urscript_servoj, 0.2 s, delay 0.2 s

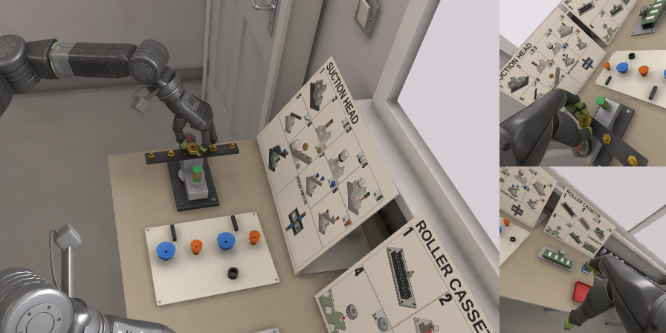R joints 122 30 -56 90 -107 114 -129, 525 -150 293, 0 0 -100, 100 0 0, 96, tips 15 -12 123, 21 106 124, 4 106 125, -13 107 122, -28 104 102. L joints 136 66 -111 82 103 -65 -2, 585 414 119, 0 0 -100, -96 29 0, 21, tips 15 -29 124, 24 -65 125, 6 -65 125, -10 -41 57, -21 -41 52. Torso joints 154. Base. Camera 567 -392 954, 13 66 -74, 99 -7 11
servoj([2.1238, 0.5223, -0.9709, 1.5633, -1.8610, 1.9983, -2.2437]) # right
rq_move(0) # right
set_thumb([0.015, -0.012, 0.123]) # right
set_index([0.021, 0.106, 0.124]) # right
set_middle([0.004, 0.106, 0.125]) # right
set_ring([-0.013, 0.107, 0.122]) # right
set_little([-0.028, 0.104, 0.102]) # right
servoj([2.3692, 1.1516, -1.9304, 1.4339, 1.8025, -1.1412, -0.0397]) # left
rq_move(198) # left
set_thumb([0.015, -0.029, 0.124]) # left
set_index([0.024, -0.065, 0.125]) # left
set_middle([0.006, -0.065, 0.125]) # left
set_ring([-0.010, -0.041, 0.057]) # left
set_little([-0.021, -0.041, 0.052]) # left
set_torso([0.154])
set_base([0.000, 0.000, 0.0000])

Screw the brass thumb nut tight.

servoj([2.1217, 0.5240, -0.9707, 1.5663, -1.8605, 1.9980, -2.2425]) # right
servoj([2.1145, 0.9864, -1.6465, 0.9715, 2.1719, -1.5237, -1.0343]) # left
rq_move(238) # left
set_thumb([0.016, -0.041, 0.121]) # left
set_index([0.023, -0.060, 0.124]) # left
set_middle([0.006, -0.061, 0.123]) # left
set_ring([-0.010, -0.043, 0.056]) # left
set_little([-0.021, -0.041, 0.051]) # left
set_base([0.000, 0.000, 0.0003])
